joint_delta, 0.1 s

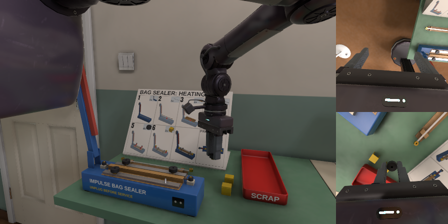R joints 92 50 -110 94 -72 0 0, 490 -271 99, -1 0 -100, 72 70 -1, 24. L joints 139 44 -131 96 -84 33 132, 494 288 347, 0 0 -100, 0 -100 0, 110. Torso joints 771. Base. Camera -130 -349 341, 92 33 -18, 34 -94 0

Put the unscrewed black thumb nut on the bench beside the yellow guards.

R483497511485501490579496 B500500500
